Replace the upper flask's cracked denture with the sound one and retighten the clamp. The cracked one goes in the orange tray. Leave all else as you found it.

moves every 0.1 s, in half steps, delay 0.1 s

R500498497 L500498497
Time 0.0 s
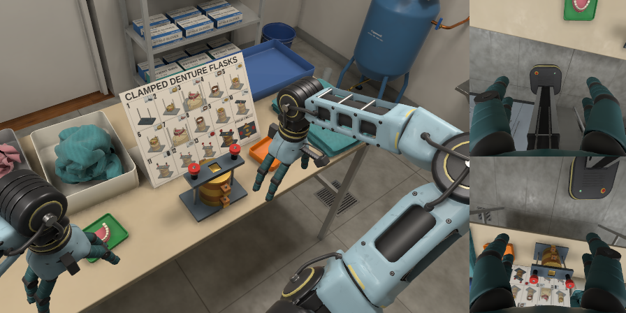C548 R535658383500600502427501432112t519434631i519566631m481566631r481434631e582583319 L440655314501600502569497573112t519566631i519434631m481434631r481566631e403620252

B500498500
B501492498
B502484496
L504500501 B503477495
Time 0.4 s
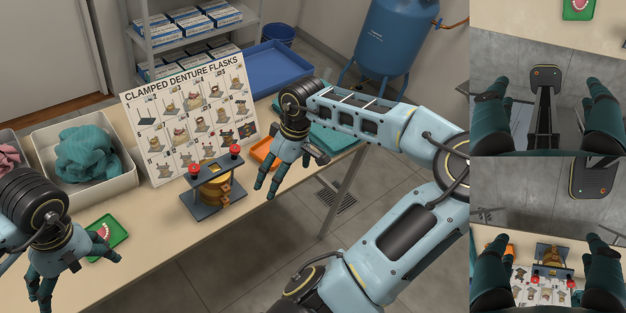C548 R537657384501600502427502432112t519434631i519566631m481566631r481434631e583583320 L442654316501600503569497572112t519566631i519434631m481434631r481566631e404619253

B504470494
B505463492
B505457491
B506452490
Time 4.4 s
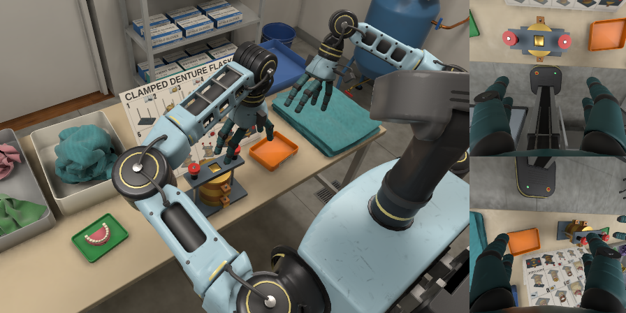C548 R557654443477593471425465444112t519434631i519566631m481566631r481434631e641627425 L517655398501600502578498562112t519566631i519434631m481434631r481566631e470620342

R423418458539494471500e394410514
R444428465537498475500e412414499
R459440473533500479500e432428490
R472456480527500485500e451448489
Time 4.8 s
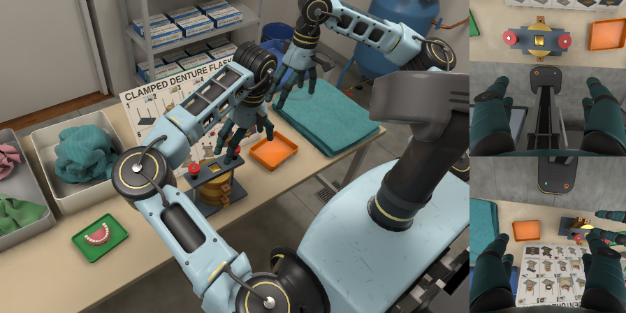C548 R544641437495600492423491436112t519434631i519566631m481566631r481434631e622612428 L517655398501600502578498562112t519566631i519434631m481434631r481566631e471620342

R485472487517500492500e470468492
R493486493
R499494496
hold
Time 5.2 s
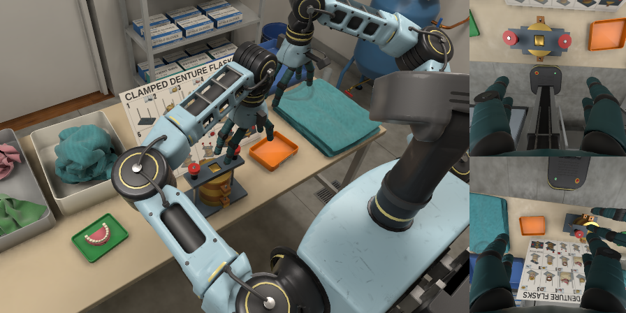C548 R542636436501600501423501436112t519434631i519566631m481566631r481434631e616605427 L517655398502600502578498562112t519566631i519434631m481434631r481566631e471620342

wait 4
R500498494
hold
hold
hold
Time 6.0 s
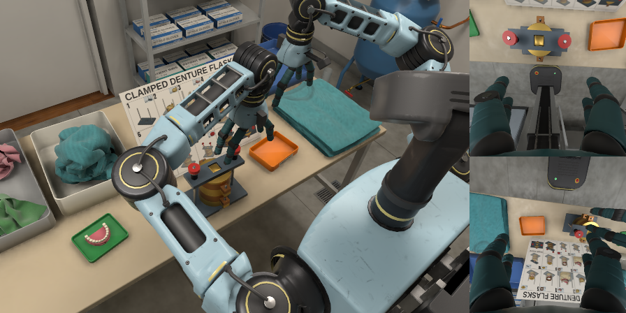C548 R542636436500600501423501436112t519434631i519566631m481566631r481434631e616605427 L517655398502600502578498562112t519566631i519434631m481434631r481566631e471620342

R490512490501504499500t500508500i500492500m500492500r500508500 L483508500500502500500t500492500i500508500m500508500r500492500e493496493
R478530483501506499500t500512500i500488500m500488500r500512500 L465520504500506500500t500488500i500512500m500512500r500488500e483486480
R457556472501514499500t500511500i500489500m500489500r500511500 L435538510501516499500t500489500i500512500m500512500r500488500e472484468
R438576462500520500500t500511499i500489499m500489499r500511499 L406552516501526499500t500489500i500511500m500511500r500489500e467500466
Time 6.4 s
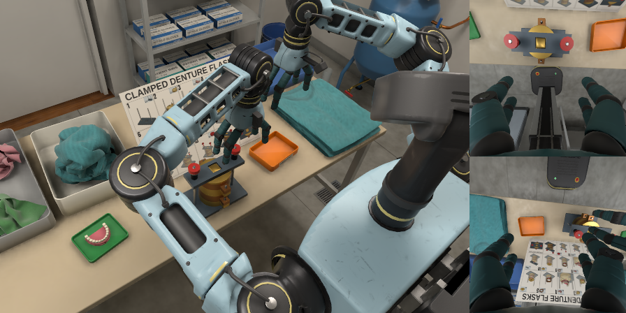C548 R540639434501600502422502438098t519444631i519557632m481557632r481443632e615605427 L513657399501600502580498560098t519557631i519442631m481442631r481558631e469619341

R427590454500528500500t500511500i500489500m500489500r500511500 L384562521501534499500t500489500i500511500m500511500r500489500e465518467
R424598451501534501500t500511500i500489500m500489500r500511500 L375566524500536500500t500489500i500511500m500511500r500489500
R422602451500536503500t500512500i500488500m500488500r500512500 L388560520501532501500t500489500i500511500m500511500r500489500
R421602454500534503500t500512500i500489500m500489500r500511500 L411550514501524501500t500489500i500511500m500511500r500489500
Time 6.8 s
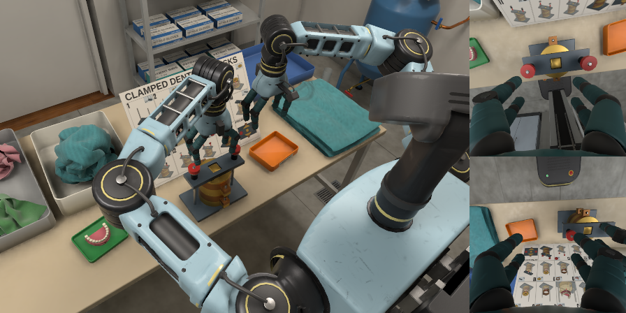C548 R528654427502600502412503452072t519457631i519545631m481545631r481455631e606608428 L494667403503600501590497544073t519544631i519455631m481455631r481545631e464620335

R430590457500526503500t500510500i500489500m500489500r500511500 L439534506t500489500i500511500m500511500r500489500
R443572464500518503500t500505500i500495500m500495500r500505500 L462524504501506501500t500497499i500505499m500505499r500495499
R459550473500512503500t500503500i500495500m500495500r500505500 Lt500485497i500523495m500523495r500477495
R473532481t500503499i500495499m500495499r500505499 L493504498501502501500t500496499i500506499m500506499r500494499
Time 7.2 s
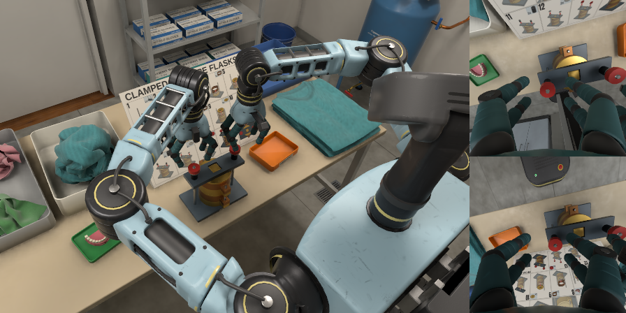C548 R517669421502600502406503465051t519467631i519535631m481535631r481465631e594612427 L484673404503600501593497537052t519533631i519466631m481466631r481535631e461624332

R487518490t500511498i500484497m500484497r500516497 L500500497t500483496i500523494m500523494r500477494
R496508496t500504499i500494499m500494499r500506499 Lt500505502i500493502m500493502r500507502
Rt500497501i500502501m500502501r500498501 Li500492502m500492502r500508502
Rt500494501i500506501m500506501 Lt500510502
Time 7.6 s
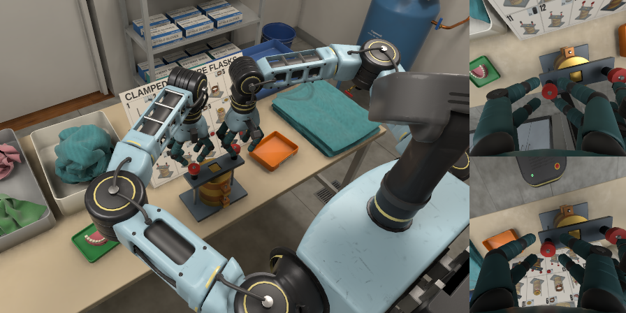C548 R515672419501600502406502467035t519474630i519525630m481525630r481475630e590614427 L483674404503600502593497536030t519524630i519478629m481478629r481522629e461624332

Ri500505501r500495501
hold
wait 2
R503498500 L504498499
hold
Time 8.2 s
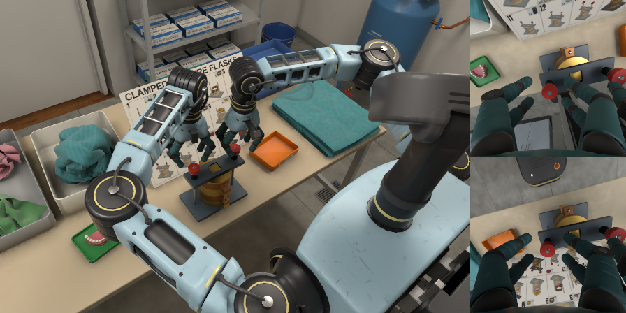C548 R515672419501600502406502467046t519469631i519531631m481531631r481469631e590614427 L483674404503600502593497536046t519531631i519469631m481469631r481531631e461624332

hold
L503498497
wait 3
R500512500 L501512499
R500526500 L501524499
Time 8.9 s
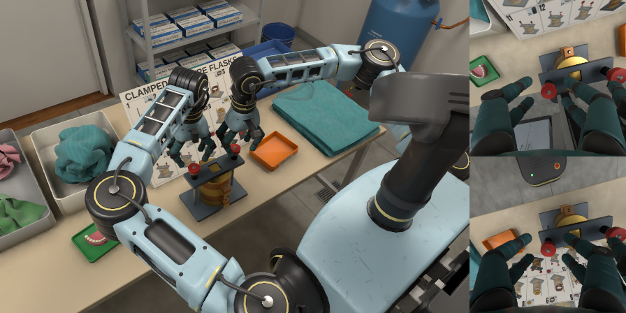C548 R515672420501600502406502467046t519469631i519531631m481531631r481469631e591614427 L484674404503600502593497536046t519531631i519469631m481469631r481531631e461624332

R501534501 L501532499
R501534501 L501532499
R503526500 L501528499
R503518500 L504520499
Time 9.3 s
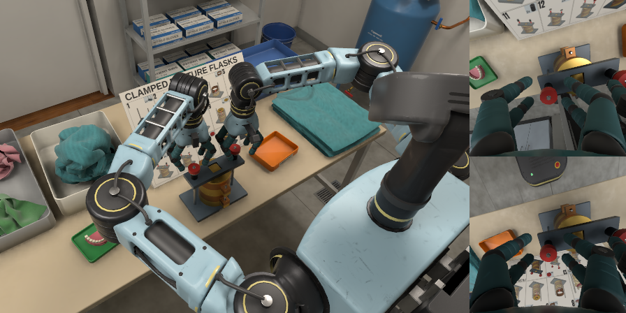C548 R515677420501600502406502467046t519469631i519531631m481531631r481469631e590616427 L484678404503600502593497536046t519531631i519469631m481469631r481531631e461626332

hold
R501504499
R501502499
hold
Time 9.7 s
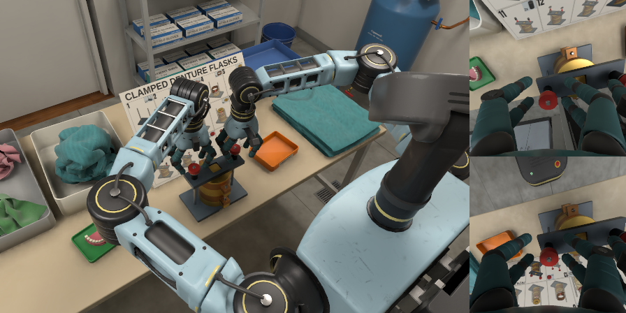C548 R515679420501600502406502467046t519469631i519531631m481531631r481469631e590617428 L484681405503600502593497536046t519531631i519469631m481469631r481531631e461627332

L500500497
hold
hold
R501498499500498500500t500506500i500494500m500494500r500506500 L501498499500498500500t500494500i500506500m500506500r500494500
R501498499500496500500t500512500i500488500m500488500r500512500 L501498501t500488500i500512500m500512500r500488500
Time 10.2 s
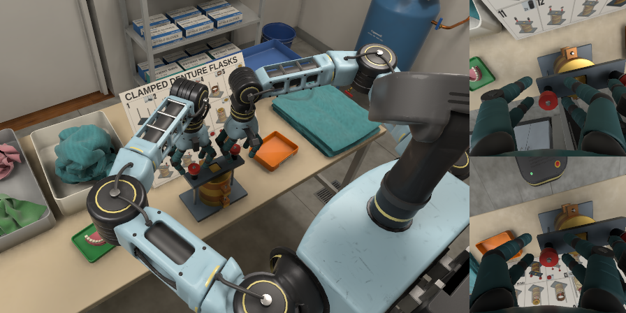C548 R515679420501600502406502467046t519469631i519531631m481531631r481469631e590617428 L484681405503600502593497536046t519531631i519470631m481470631r481531631e461627332

Rt500512500i500488500m500488500r500512500 L501498501500496500500t500488500i500512500m500512500r500488500
R501500499500488500500t500512500i500488500m500488500r500512500 L501500499500488500500t500488500i500512500m500512500r500488500
R508500503500448500500t500500499i500498499m500498499r500502499 L496500493500448500500t500498499i500504499m500504499r500496499
R514500509500402500500t500501498i500495497m500492496r500507496 L489500489500402500500t500497498i500508497m500511496r500489496
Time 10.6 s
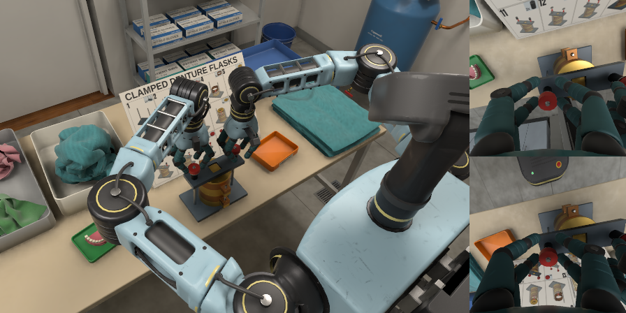C548 R514679421501600502408502462018t519483631i519518631m481522632r481479632e590617428 L484681405503600502591497541018t519517631i519483631m481479632r481521632e461627332

R517500514500368500500t500504497i500489495m500485494r500515494 L486500483500368500500t500494496i500513493m500518492r500482492
R515498519500352500500t500508497i500486494m500481493r500518493e514510506 L488500479500352500500t500492497i500513494m500519492r500481492
R511498520500348500500t500506498e508504503 L492498474499348501500
R508498520500348500500i500495498r500516494 L496500473499348501500t500498499i500503499
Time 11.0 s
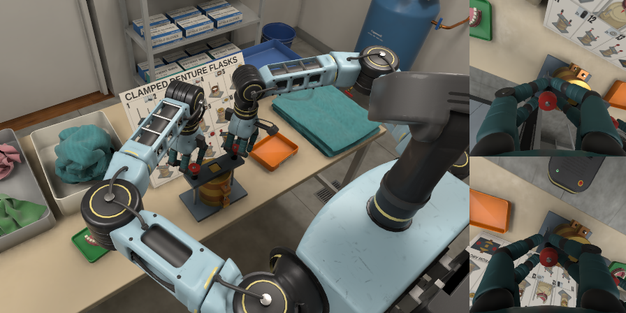C548 R514679422500600502458501409004t519488628i519507626m481522631r481481630e593619429 L482681403501600503539497592000t519511627i519494625m481480631r481521631e459627330

R503498520501348499500i500499500 L502500473499348501500
R498498521503346500500 L506500475500346500500
R494498520501346501500 L513500476500346500500
R490498518500346500500 L516500479499346499500
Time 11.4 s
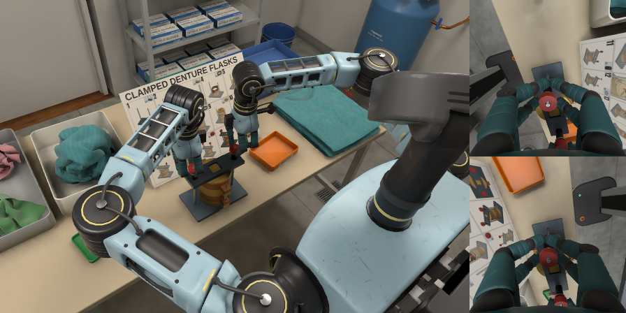C548 R512679422499600501545501411000t519489627i519505625m481522631r481480630e593620429 L482681399498600503453497588000t519510627i519495625m481480631r481521631e457627326

R487498515500348500500 L520498483499348499500
R483496511501348501500 L524498488499348499500e501492501
R480496505501348501500m500483494 L526498492499348499500
R480498500501346501500 L525498498499346499500
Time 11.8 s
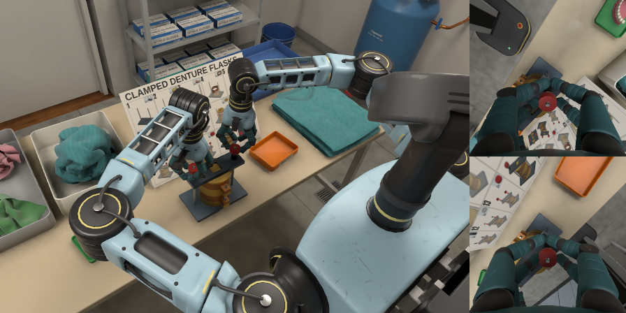C548 R511679421499600499598501479000t519489627i519505626m481520631r481479631e591622429 L485681397497600500402497518000t519510627i519495625m481480631r481520631e457627325

R480498494501346501500 L524498505499346499500
R483498491501354501500 L521498507500354500500
R487500493501396501500r500518493 L514498506500396500500
R496500496500444500500
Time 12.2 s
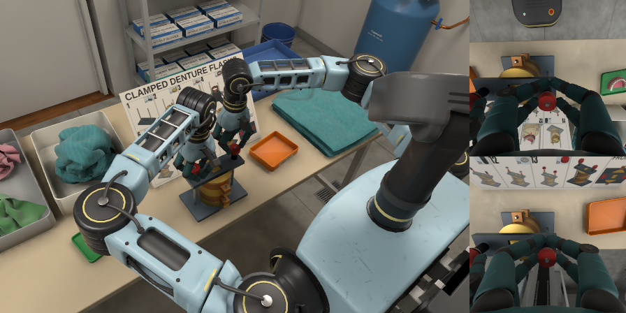C548 R512679420500600498579501561000t519489627i519505626m481519630r481478631e587624428 L488681398498600498423497437000t519510627i519495625m481479631r481520630e458626327

L503498500500480500500
hold
hold
hold
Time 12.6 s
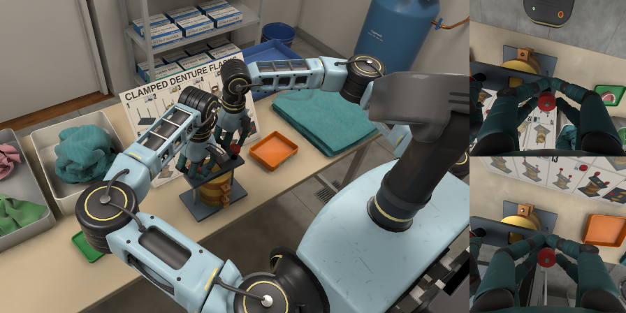C548 R512679420500600498568502573000t519489627i519505626m481519630r481478631e586624427 L489681399499600498433497425000t519510627i519495625m481479631r481519630e458626328

R501498499500500500500
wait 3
R501498501501504501500t500499500 L501498499500502500500r500483494
R503496503503514500500t500496502i500506502m500491497r500513496 L503498497500512500500t500504502i500495502m500513496r500489496
R508496506503556500500t500489503i500515504m500501499r500502499 L496498493500554500500t500512503i500485505m500502499r500500499
R515498510501600499500t500485503i500521505m500508500r500495500 L490498490500602500500t500516504i500478506m500494501r500508501
R521498510500634500500t500487502i500518504m500509501r500494500 L483498488500634500500t500513503i500481504m500493501r500509501
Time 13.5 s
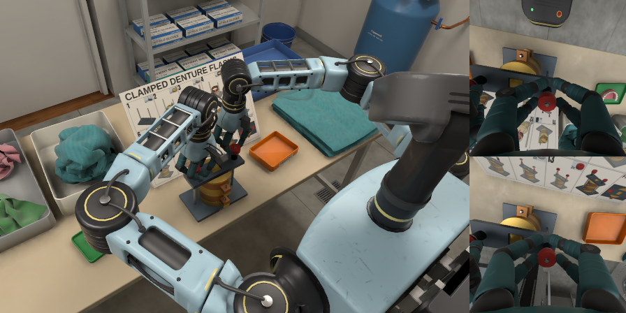C548 R512679420500600498575501566009t519485629i519510627m481520630r481477631e587624427 L488681398499600498427498432008t519515629i519491627m481478631r481520630e458626327

R525498506500648500500m500508501r500494500 L480498491500648500500m500493500r500508501
R527496499500652500500m500504501r500497501 L477498497501650501500t500503500m500497500r500504500
R524496493500652500500r500499500 L476498504501652501500r500501500
R521498488500654500500 L479498510501652501500
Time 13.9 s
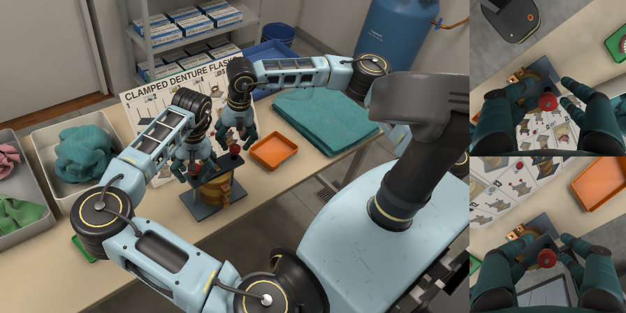C548 R512679421498600499599501490039t519472631i519527631m481528631r481472631e590623429 L486681397498600499400498507038t519527632i519473631m481472631r481528631e457627325

R519498485500652500500e513486502 L480498514500654500500
R516498482500652500500 L486498517500654500500
R513498479500652500500 L490498518501654501500
R509500475500654500500 L497498520501652501500
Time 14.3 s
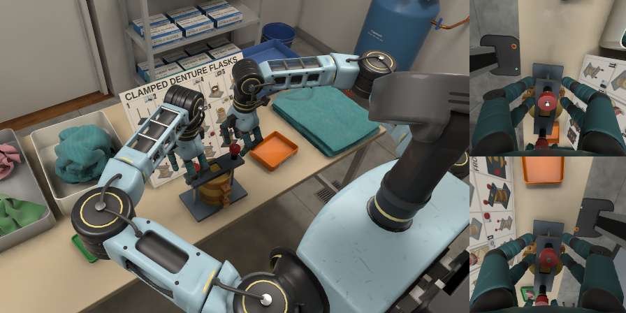C548 R512679422498600501554502416040t519472631i519528631m481528631r481472631e593622429 L483681399499600501444498582040t519528631i519472631m481472631r481528631e457628326

R503500475500654500500 L501498521501652501500
R498500475500654500500 L505498523501652501500
R493500476499652501500 L510498521501652501500
R488500479499652501500 L515498519501654501500
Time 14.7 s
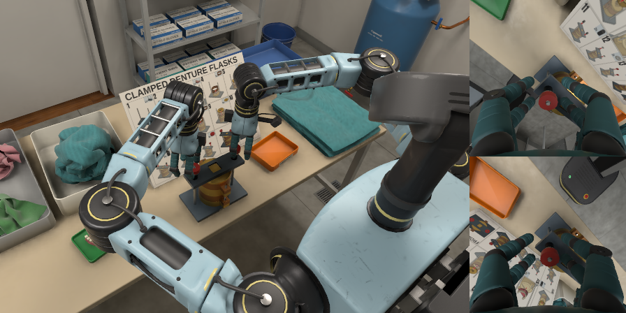C548 R514679422500600503468502405040t519472631i519528631m481528631r481472631e593620429 L482681402500600502529498596040t519528631i519472631m481472631r481528631e459628329

R486500483499644501500 L518498513500644500500
R489500489500604500500 L515498507501604499500
hold
R499500496500520500500
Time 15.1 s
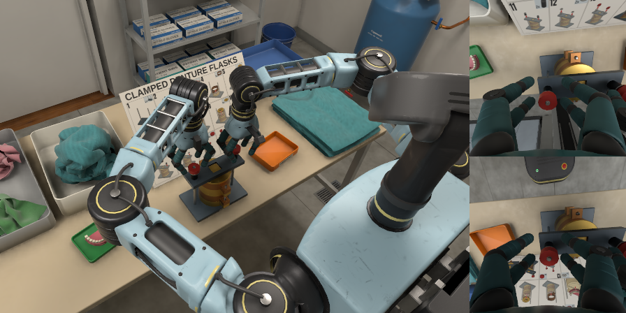C548 R515679421501600502409502459040t519472631i519528631m481528631r481472631e591619428 L484680405502600501590498544040t519528631i519472631m481472631r481528631e461628333

hold
R501498499
hold
hold
hold
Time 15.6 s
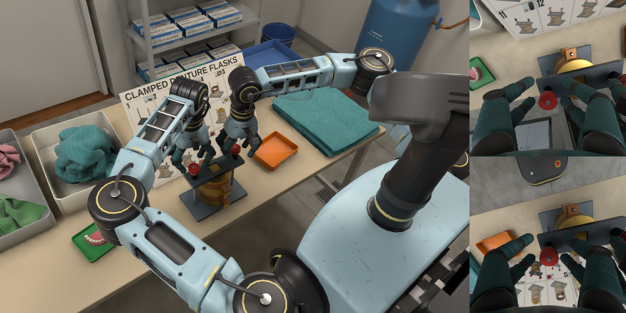C548 R515679421501600502406502467040t519472631i519528631m481528631r481472631e590619428 L484680405503600502593497536040t519528631i519472631m481472631r481528631e461628332

hold
L500500497
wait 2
R501500496t500512500i500488500m500488500r500511500 Lt500488500i500512500m500512500r500488500
R501500496500498500500
R501500496500496500500t500512500i500488500m500488500r500512500 L500500497501498501500t500488500i500512500m500512500r500488500
R503498497500488500500t500505500i500494500m500500499r500505500e499494499 L499500496500488503500t500500499i500503498m500503498r500496498
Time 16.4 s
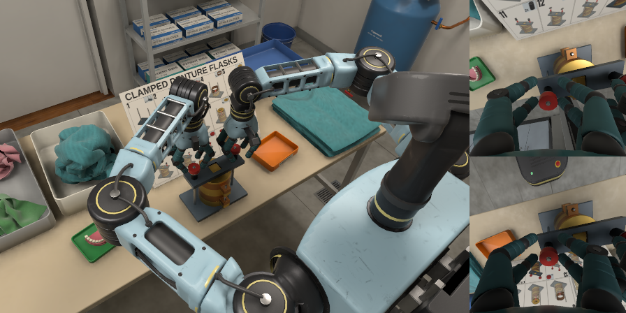C548 R514679421501600502406502466024t519480631i519520631m481523632r481478631e590619428 L484681405503600502593497536024t519520631i519480631m481479631r481522632e461628332

R510500502500448500500t500501500i500497499m500494498r500504499 L493500493499448501500t500498498i500506497m500510496r500489496
R515500507500402500500t500503498i500493496m500487495r500510496 L487500490500402500500t500494496i500512494m500517492r500481492e494492491
R515500513500368500500t500508496i500487493m500480493r500516493 L485500484500366500500t500492496i500513494m500518492r500480492
R512500516500352500500t500510495i500485492m500477491r500519492 L486500480500352500500i500509496m500517493
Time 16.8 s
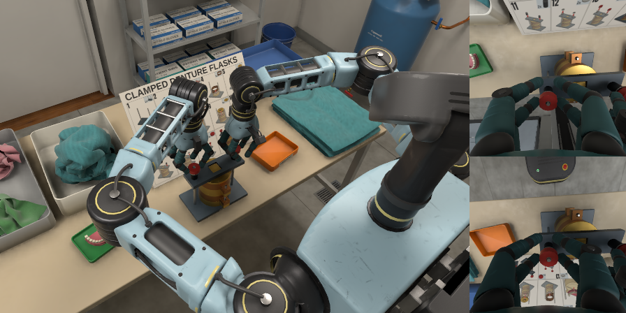C548 R515679421501600502418502443012t519485631i519513630m481523632r481481631e591619428 L483681404502600502581498559011t519515629i519488628m481480631r481521631e461628332

R511500520500348500500t500507497i500489495 L489500477500348500500t500498499i500503498
R507498524501348499500t500503499i500494498 L493498476500348500500i500501500
R501500524501348499500 L500498475500348500500r500482493
R495500524501346499500 L506498475500348500500
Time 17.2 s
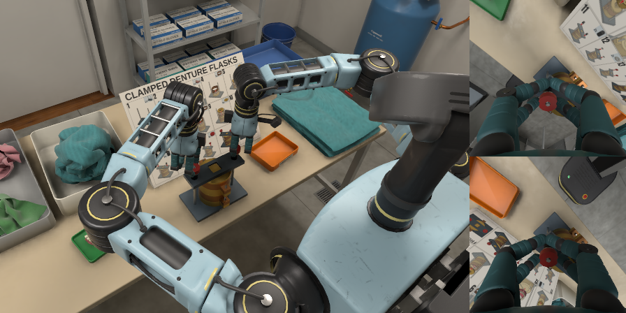C548 R513679422499600501490501400000t519492628i519504626m481521631r481481631e594621429 L482681401500600503507497600000t519510627i519495625m481480630r481521631e458627328

R491500522500346500500 L513498476500346500500
R488498520500348500500 L517498480499346499500
R484498515501348501500e482502495 L521500485499346499500
R481498510501348501500 L524500490499348499500
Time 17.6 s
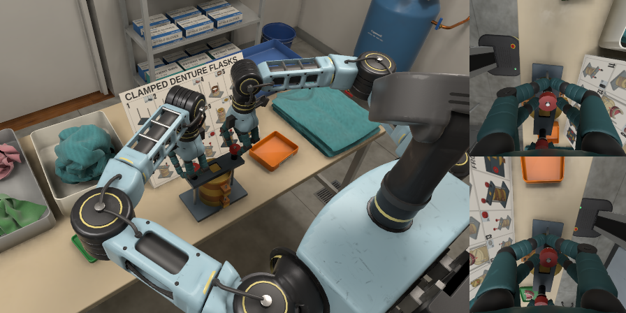C548 R512679422499600500572501431000t519491628i519504626m481521631r481481631e592623429 L483681398497600502426497567000t519510627i519495625m481480630r481520631e457627326

R479496504501346501500 L526500495500348500500
R479496501501346501500 L527498499500348500500
R480496494501348501500m500479492 L527498505500346500500e510494516
R483496491501356501500 L522500509499354499500e511494517
